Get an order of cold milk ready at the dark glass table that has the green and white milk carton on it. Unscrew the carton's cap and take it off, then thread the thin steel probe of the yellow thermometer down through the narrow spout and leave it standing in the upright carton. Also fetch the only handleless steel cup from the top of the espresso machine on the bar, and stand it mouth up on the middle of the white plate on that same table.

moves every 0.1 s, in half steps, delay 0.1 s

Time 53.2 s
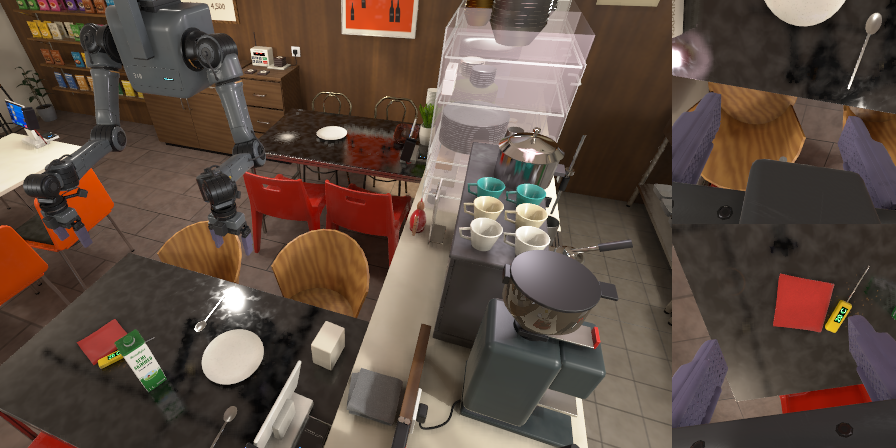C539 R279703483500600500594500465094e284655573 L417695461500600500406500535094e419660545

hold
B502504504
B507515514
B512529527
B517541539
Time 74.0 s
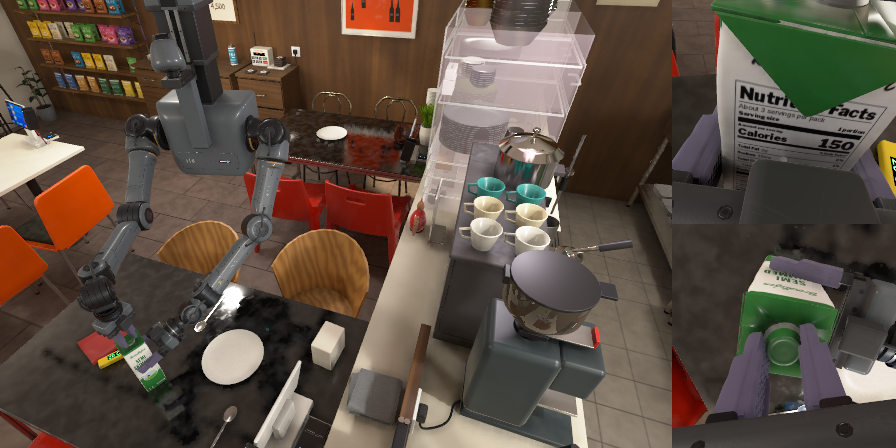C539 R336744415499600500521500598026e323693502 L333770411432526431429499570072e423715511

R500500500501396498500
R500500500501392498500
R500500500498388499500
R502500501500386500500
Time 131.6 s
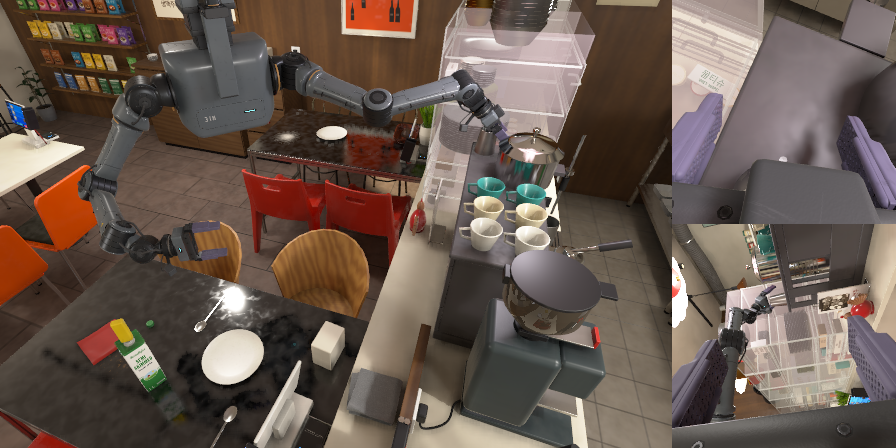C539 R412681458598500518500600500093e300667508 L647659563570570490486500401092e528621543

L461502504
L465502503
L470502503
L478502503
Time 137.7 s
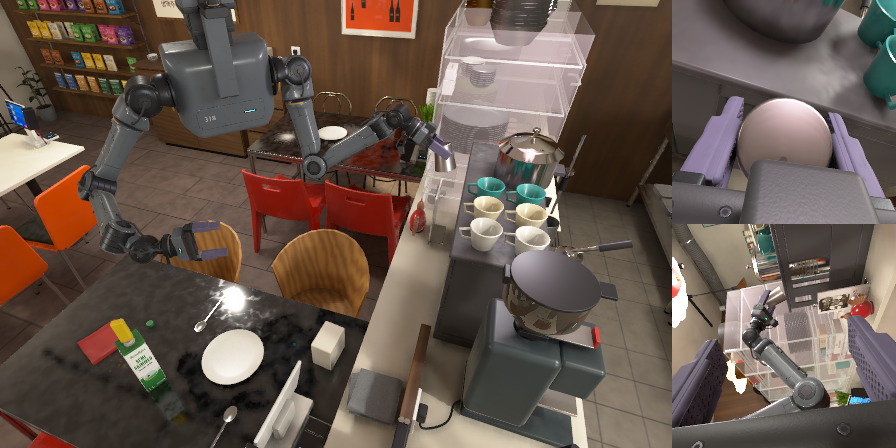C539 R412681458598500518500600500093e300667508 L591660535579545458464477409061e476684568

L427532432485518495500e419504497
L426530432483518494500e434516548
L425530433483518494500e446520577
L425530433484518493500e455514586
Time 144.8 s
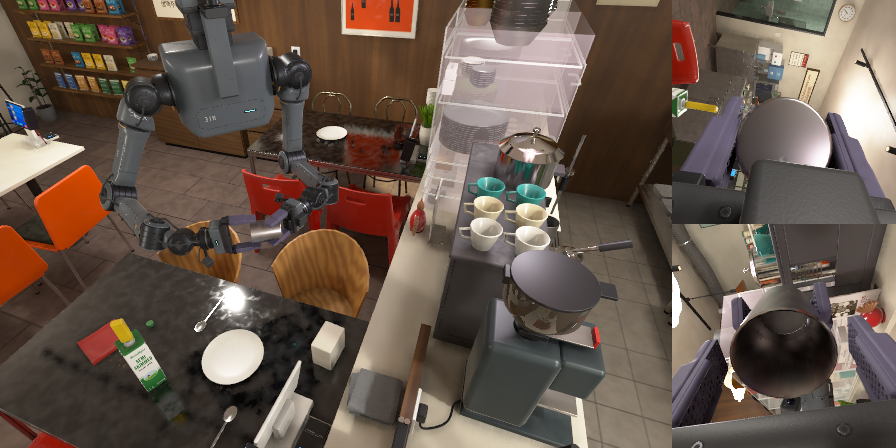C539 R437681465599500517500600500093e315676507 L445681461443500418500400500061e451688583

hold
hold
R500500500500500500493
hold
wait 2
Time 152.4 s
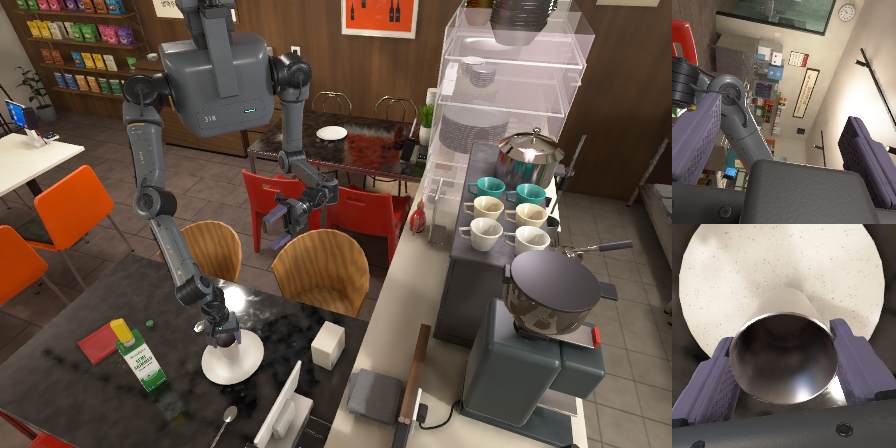C539 R400778434500600500402500481068e360664479 L445681461443500418500400500094e451688583

R502510500
R502510498
R502508500
R502508500
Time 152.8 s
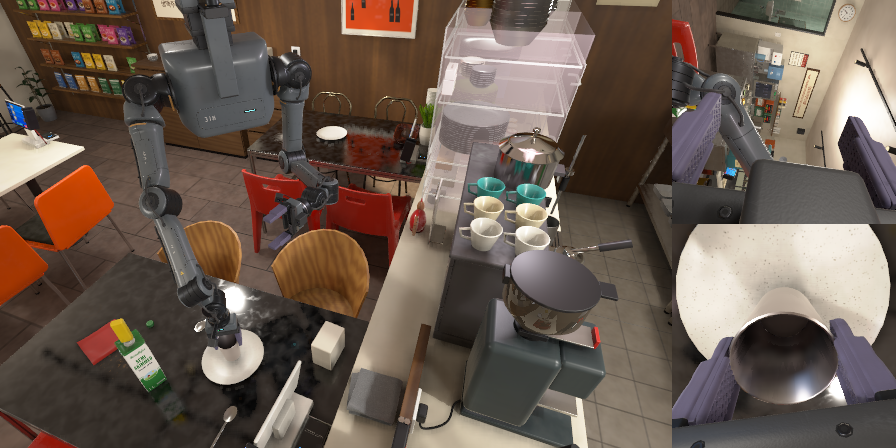C539 R401781435500600500402500481068e364664480 L445681461443500418500400500094e451688583

R498510500
R502508498
R500506498
R500504500
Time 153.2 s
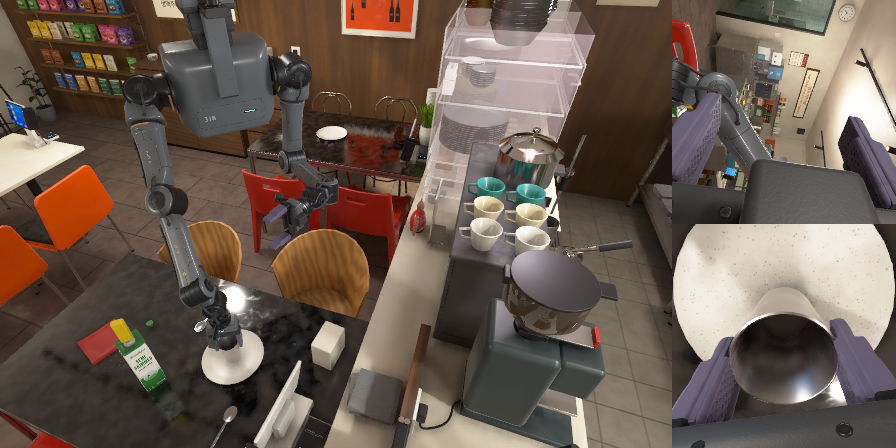C539 R401782434500600500402500481068e368663480 L445681461443500418500400500094e451688583

R500504500e500504502
R500504500e500504502
R498504500e504500503
hold
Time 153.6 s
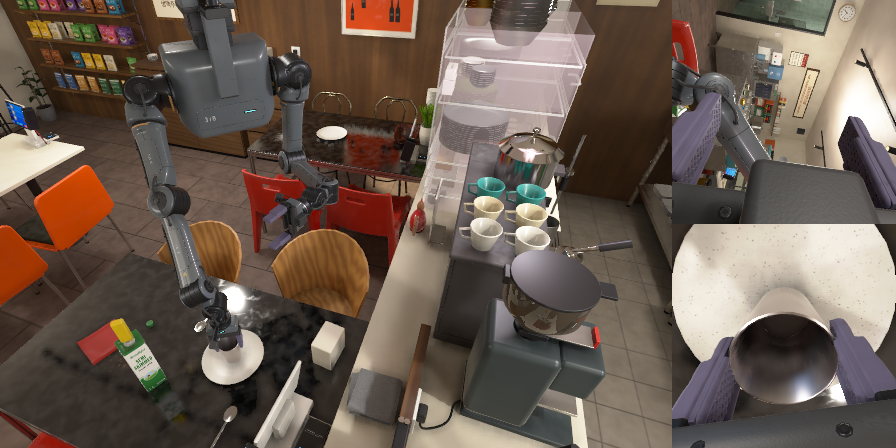C539 R401783434500600500402500481068e370663481 L445681461443500418500400500094e451688583

R500500500
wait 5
R500500500500500500526
hold
hold
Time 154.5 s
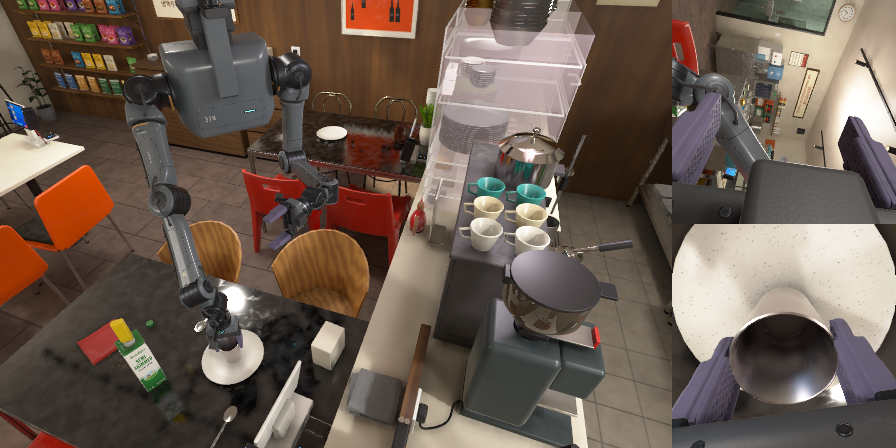C539 R401783434500600500402500481068e370663481 L445681461443500418500400500094e451688583

hold
hold
hold
hold
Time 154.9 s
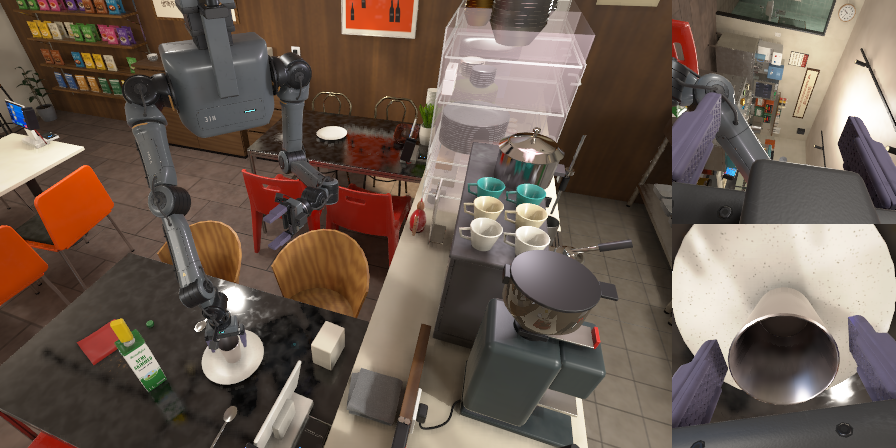C539 R401783434500600500402500481094e370663481 L445681461443500418500400500094e451688583

hold
R500490498
R500478498
R496464499
R500450502
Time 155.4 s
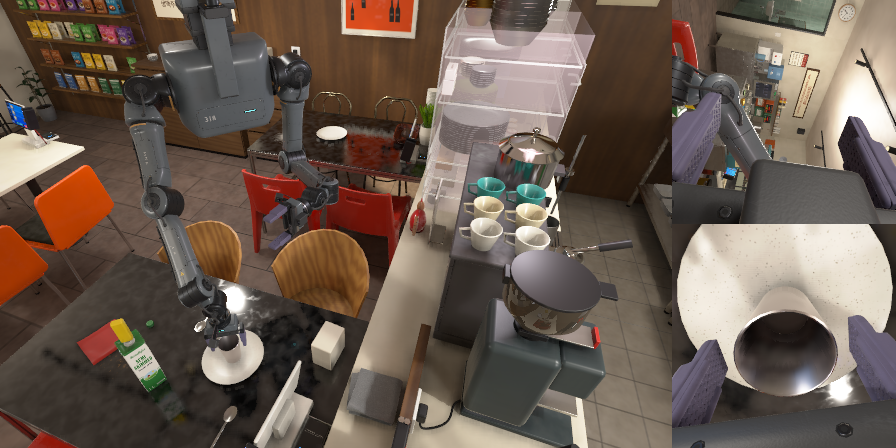C539 R401780434500600500402500481094e365664480 L445681461443500418500400500094e451688583

R499438504
R499434506
R495436515
R493440527
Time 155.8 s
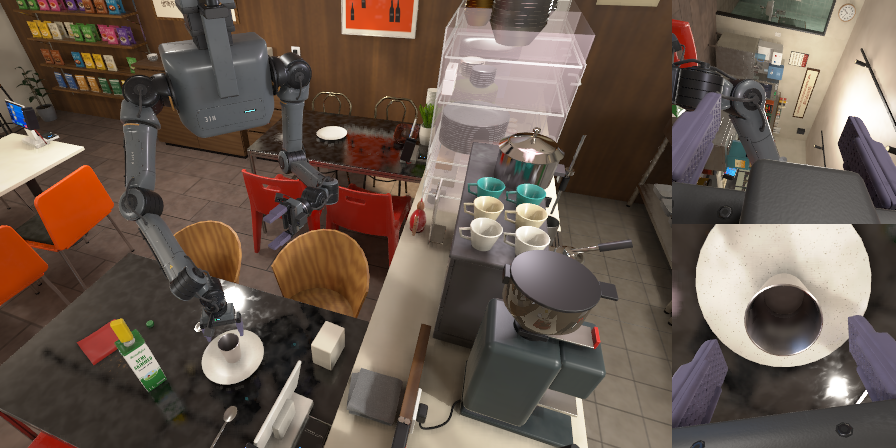C539 R401766435500600499402500481094e349664478 L445681461443500418500400500094e451688583

R489444537
R486446542
R484446544
R484446542e458486496
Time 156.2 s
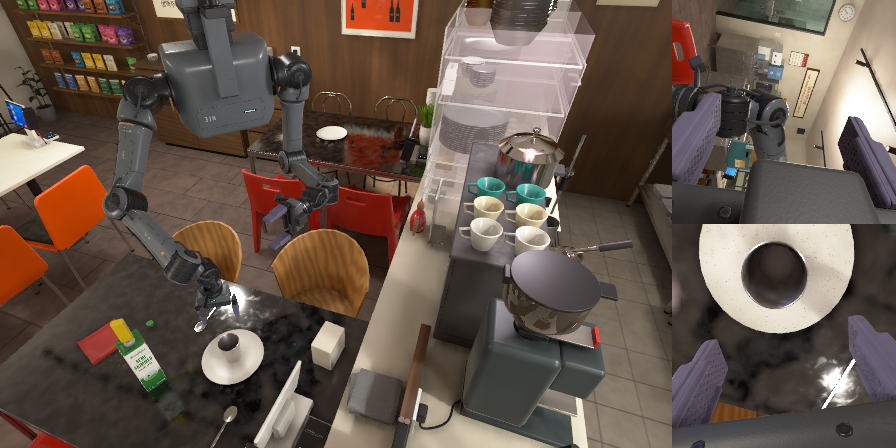C539 R397751445500600499402500481094e335664479 L445681461443500418500400500094e451688583

R487452538e464476487
R490458533e472476485
R493470527e480480488
R495480517e487486492
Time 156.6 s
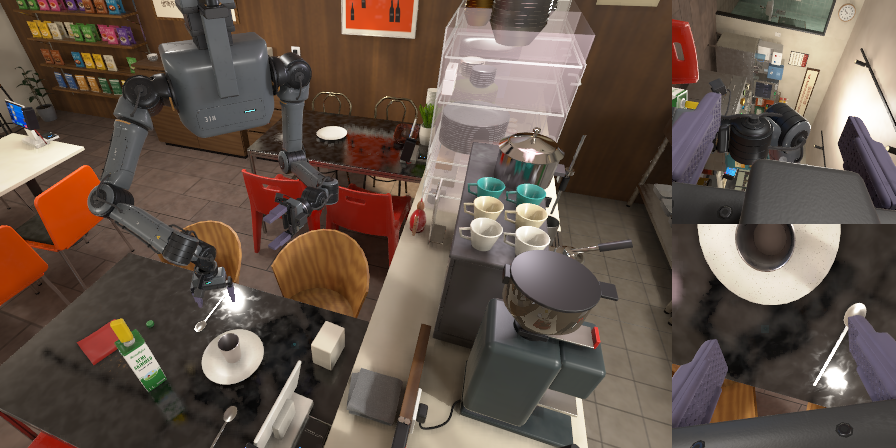C539 R395742452500600499402500481094e328659476 L445681461443500418500400500094e451688583

R499490508e495492495
R500498502
hold
hold
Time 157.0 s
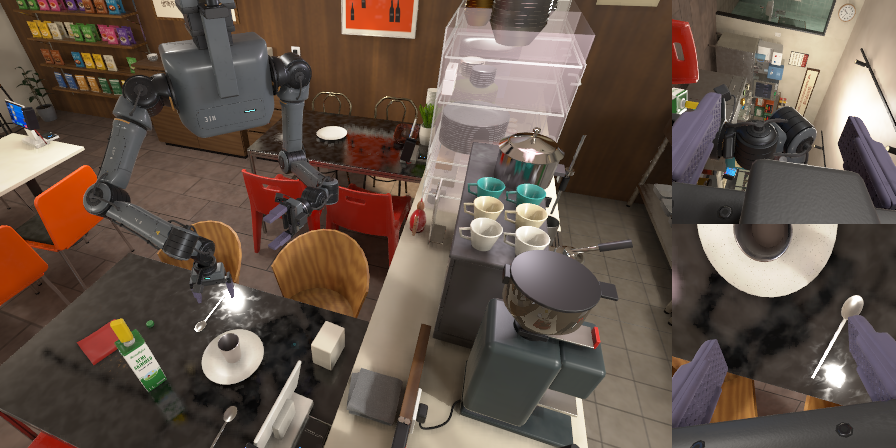C539 R394741453500600500402500481094e327658476 L445681461443500418500400500094e451688583

hold
hold
hold
hold
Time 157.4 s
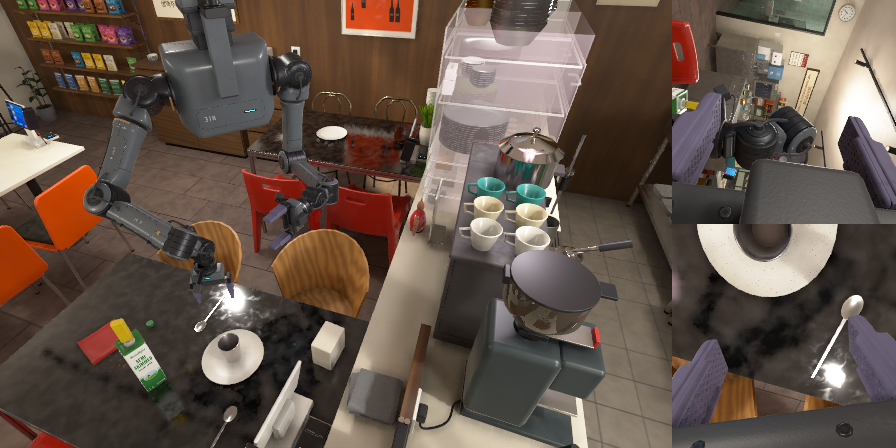C539 R394741453500600500402500481094e327658476 L445681461443500418500400500094e451688583

hold
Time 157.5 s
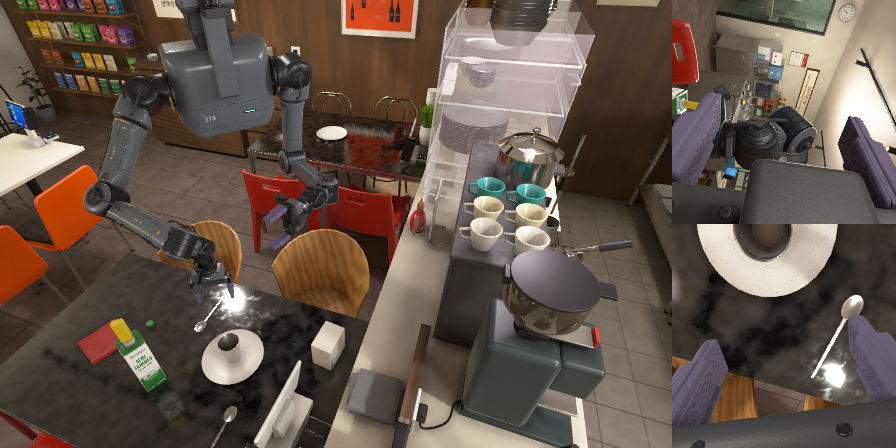C539 R394741453500600500402500481094e327658476 L445681461443500418500400500094e451688583

hold
hold
hold
hold
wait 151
done
